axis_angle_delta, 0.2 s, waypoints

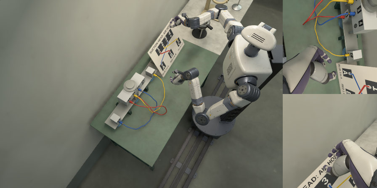R 500 -441 326, 77 1 -64, 0 -100 0, 16, tips 15 25 124, 15 69 125, 6 44 74, -10 40 66, -21 39 60. L 492 -22 231, 32 -79 -51, -36 -61 71, 16, tips 15 -25 124, 15 -69 125, 6 -43 74, -10 -40 66, -22 -39 60. Base. Camera 593 781 1549, 8 -44 -90, -100 -5 -7

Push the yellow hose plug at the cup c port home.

done
